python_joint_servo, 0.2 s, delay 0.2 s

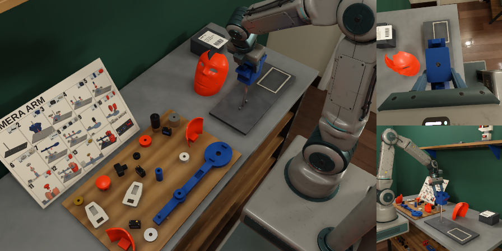R joints -3 3 -14 124 -29 51 97, 413 -157 240, 0 -40 -92, -100 1 0, 54. Torso joints 502. Base. Camera 50 613 946, 39 -49 -78, -78 -63 0
arm.servo_j([-0.048, 0.059, -0.245, 2.173, -0.508, 0.895, 1.701])
arm.gripper.move(0.054)
torso.move(0.502)
base.move(0.000, 0.000, 0.000)

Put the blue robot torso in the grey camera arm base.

arm.servo_j([-0.047, 0.178, -0.256, 2.259, -0.572, 0.712, 1.815])
arm.gripper.move(0.044)
